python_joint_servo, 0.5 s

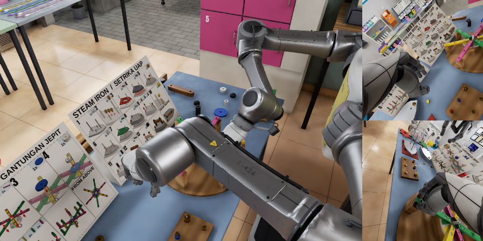R joints 95 10 -88 118 45 -63 82, 380 280 97, 0 4 -100, 51 86 4, 10, tips 16 35 134, 26 61 135, 7 61 135, -11 47 60. L joints 109 120 -102 119 110 -55 -6, 483 533 244, 0 0 -100, -92 40 0, 32, tips 15 -27 134, 25 -75 135, 7 -75 135, -11 -44 71. Torso joints 625. Base. Camera 205 849 804, 38 -65 -66, -87 -48 -2
right.servo_j([1.657, 0.173, -1.531, 2.056, 0.777, -1.102, 1.436])
right.gripper.move(0.010)
right.move_thumb(0.016, 0.035, 0.134)
right.move_index(0.026, 0.061, 0.135)
right.move_middle(0.007, 0.061, 0.135)
right.move_ring(-0.011, 0.047, 0.060)
left.servo_j([1.897, 2.086, -1.774, 2.074, 1.916, -0.967, -0.111])
left.gripper.move(0.032)
left.move_thumb(0.015, -0.027, 0.134)
left.move_index(0.025, -0.075, 0.135)
left.move_middle(0.007, -0.075, 0.135)
left.move_ring(-0.011, -0.044, 0.071)
torso.move(0.625)
base.move(0.000, 0.000, 0.000)

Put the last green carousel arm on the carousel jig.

right.servo_j([1.656, 0.173, -1.532, 2.055, 0.777, -1.101, 1.435])
right.gripper.move(0.014)
right.move_thumb(0.016, 0.032, 0.134)
right.move_index(0.026, 0.064, 0.136)
right.move_middle(0.007, 0.064, 0.135)
right.move_ring(-0.011, 0.046, 0.060)
left.move_thumb(0.014, -0.026, 0.134)
left.move_index(0.025, -0.074, 0.135)
left.move_middle(0.007, -0.076, 0.135)
base.move(0.000, 0.000, 0.001)
